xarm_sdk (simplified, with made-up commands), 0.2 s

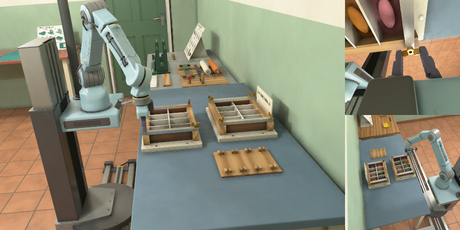R 327 -436 94, 0 -1 -100, 7 -100 1, 33. Base. Camera 404 -1569 603, 3 92 -39, 100 -6 -7
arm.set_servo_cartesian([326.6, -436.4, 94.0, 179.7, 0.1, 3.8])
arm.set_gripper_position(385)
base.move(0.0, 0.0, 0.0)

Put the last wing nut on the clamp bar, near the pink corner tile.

arm.set_servo_cartesian([326.2, -434.3, 93.0, 180.3, 0.4, 3.8])
arm.set_gripper_position(564)
base.move(0.0, -0.2, 0.0)
